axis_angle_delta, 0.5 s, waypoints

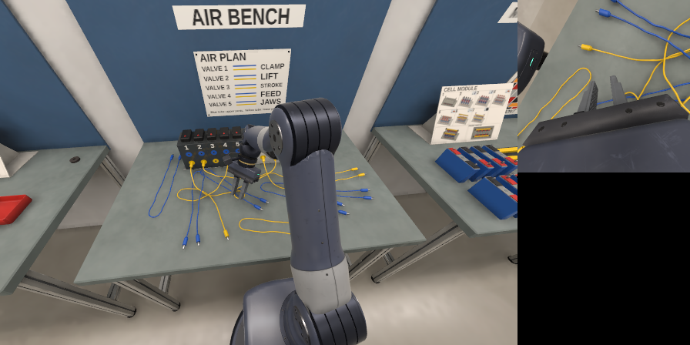R 454 175 95, -38 33 -86, 66 75 -1, 26. Base. Camera 21 145 657, 69 -8 -72, -11 -99 0

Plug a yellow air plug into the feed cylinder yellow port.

position: -5.3 2.9 -1.6; rotation: 0.01 -0.02 1.00 30.5
base: 0.0 0.0 0.0
